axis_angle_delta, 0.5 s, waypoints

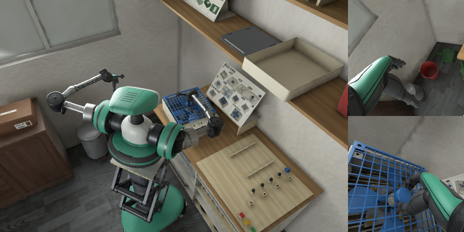R 597 -78 931, 1 0 -100, 93 37 1, 38, tips 16 20 124, 24 73 125, 6 73 125, -10 43 56, -22 42 51. L 366 405 1096, 0 0 -100, -91 -42 0, 96, tips 15 12 123, 21 -106 124, 4 -106 125, -13 -107 122, -28 -104 102. Base. Camera -663 -551 2271, 60 29 -74, 43 -90 -1

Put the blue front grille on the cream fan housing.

right position: -0.2 0.2 -0.5; rotation: -0.26 0.82 0.51 0.9; gripper: 2.3; thumb: 0.3 3.5 -1.2; index: -0.2 -1.9 -0.5; middle: 0.0 -1.8 -0.6; ring: 0.0 0.0 0.1; little: 0.0 0.0 0.0
left position: 0.0 0.0 0.0
base: 0.0 0.0 0.0
